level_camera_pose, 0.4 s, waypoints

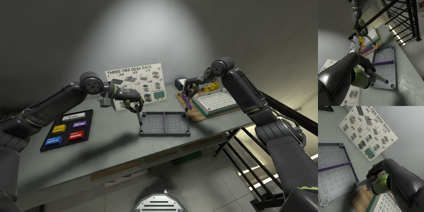R 175 368 484, 1 100 0, -60 1 80, 7, tips 15 36 123, 23 57 124, 5 60 125, -10 43 56, -22 42 51. L -108 370 368, 13 99 6, -87 14 -47, 8, tips 15 -35 124, 24 -57 125, 5 -59 125, -10 -43 56, -22 -42 51. Base. Head 0 43. Camera 595, 0 68 73, 100 0 0
R544592371501600500440501580007t500500500i500500500m500500500r500500500l500500500 L473592342513599506413514453008t500500500i500500500m500500500r500500500l500500500 B500500500 E500500

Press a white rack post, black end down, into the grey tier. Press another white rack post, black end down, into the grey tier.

R544592371500600501440499580000t500517494i499493497m500489495l501499500 L473593342514599507413515453000t501491497i499506498m500505498 E501500
